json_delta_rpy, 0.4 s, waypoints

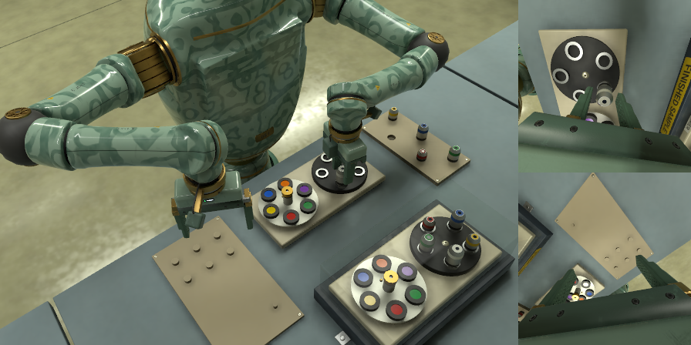R 431 -299 1042, 0 0 -100, -49 -87 0, 108. L 405 43 926, 0 1 -100, 97 -24 0, 42. Camera 936 -494 1764, -58 34 -74, 58 81 -8

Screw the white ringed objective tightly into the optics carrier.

{"right": {"position": {"x": -0.1, "y": 0.0, "z": 0.1}}, "left": {"position": {"x": -0.1, "y": 0.2, "z": 0.3}, "rotation": {"roll": 0.1, "pitch": 0.0, "yaw": 28.9}}}
